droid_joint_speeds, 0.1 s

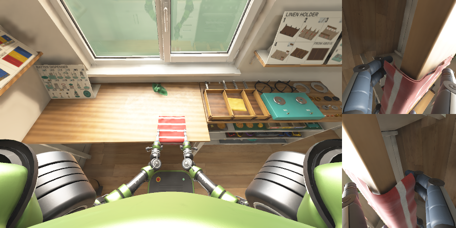R joints -40 -25 89 -106 -41 -52, 405 -100 732, 64 11 -76, -76 12 -63, 101, tips 0 -97 133, 12 21 146, -12 21 146. L joints -42 -24 89 -104 -42 -54, 404 88 733, 64 -11 -76, 77 11 63, 101, tips 0 97 132, 12 -22 147, -12 -21 147. Torso joints 655. Base. Head 0 58. Camera 100 0 1646, 53 0 -85, 0 -100 0

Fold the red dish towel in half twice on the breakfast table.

[-0.01, -0.04, 0.10, 0.08, 0.01, -0.10, 0.20, 0.000, 0.000, 0.000, 0.000, 0.000, 0.000, 0.000, 0.000, 0.000, 0.00, -0.05, 0.10, 0.05, 0.01, -0.07, 0.20, 0.000, 0.000, 0.000, 0.000, 0.000, 0.000, 0.000, 0.000, 0.000, 0.000, 0.000, 0.000, 0.00, 0.00, 0.00]
